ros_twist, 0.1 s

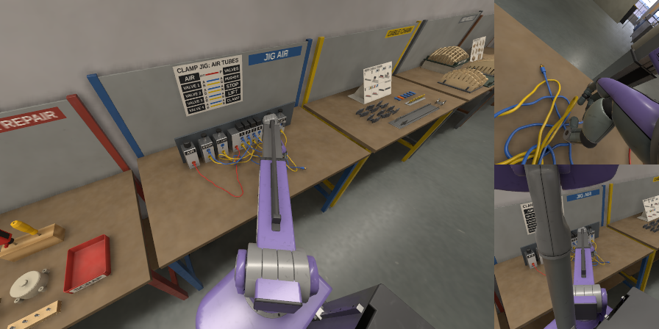R 463 -523 92, 13 -9 -99, -97 18 -15, 11, tips 18 26 104, 18 69 105, 6 36 87, -9 32 79, -18 32 71. Base. Camera 16 117 838, 51 -45 -73, -66 -75 0

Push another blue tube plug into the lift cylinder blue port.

twist: {linear: {x: -0.174, y: -0.126, z: -0.076}, angular: {x: -0.01, y: 0.04, z: -0.93}}
gripper: {position: 0.011}
thumb: {thumb_x: 0.000, thumb_y: 0.000, thumb_z: 0.000}
index: {index_x: 0.000, index_y: 0.000, index_z: 0.000}
middle: {middle_x: 0.000, middle_y: 0.000, middle_z: 0.000}
ring: {ring_x: 0.000, ring_y: 0.000, ring_z: 0.000}
little: {little_x: 0.000, little_y: 0.000, little_z: 0.000}
cmd_vel: {linear: {x: 0.000, y: 0.000}, angular: {z: 0.00}}
